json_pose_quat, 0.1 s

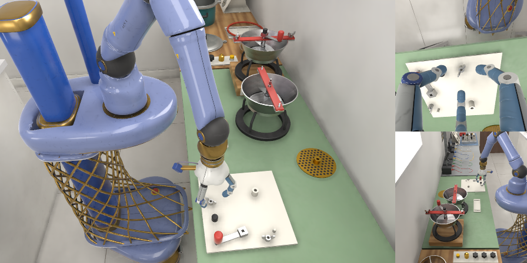R 310 -315 64, 1 -2 -100, 60 80 -1, 64, tips 0 -40 147, 35 20 147, -34 20 147. Base. Camera 234 -757 755, 6 71 -70, 100 -9 -1
{"arm": {"position": [0.310, -0.315, 0.064], "rotation": [0.006, 0.316, 0.949, -0.006], "gripper": 0.064, "thumb": [0.000, -0.040, 0.147], "index": [0.035, 0.020, 0.147], "middle": [-0.034, 0.020, 0.147]}, "base": [0.000, 0.000, 0.000]}

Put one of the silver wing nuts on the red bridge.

{"arm": {"position": [0.311, -0.314, 0.061], "rotation": [0.006, 0.312, 0.950, -0.006], "gripper": 0.062, "thumb": [0.000, -0.037, 0.147], "index": [0.032, 0.018, 0.147], "middle": [-0.032, 0.019, 0.147]}}
